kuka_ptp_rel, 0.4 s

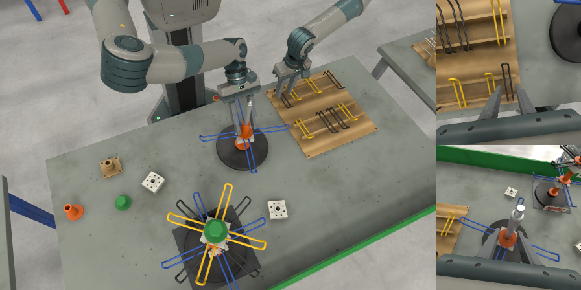R joints 101 8 -114 121 -123 81 -59, 557 29 140, 54 -1 -84, -1 -100 0, 48. L joints 79 59 -99 134 -108 81 77, 422 276 52, 0 0 -100, 0 -100 0, 38. Torso joints 722. Base. Camera 975 -267 944, -43 20 -88, 40 92 1

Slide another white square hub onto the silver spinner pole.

R: PTP_REL {A1 1.01, A2 -0.32, A3 0.08, A4 0.85, A5 0.86, A6 0.11, A7 0.82}
R: GRIP(51.7)
L: PTP_REL {A1 -0.19, A2 -0.01, A3 -0.10, A4 -0.05, A5 -0.27, A6 -0.13, A7 0.02}
SET_torso({t1 1.8})
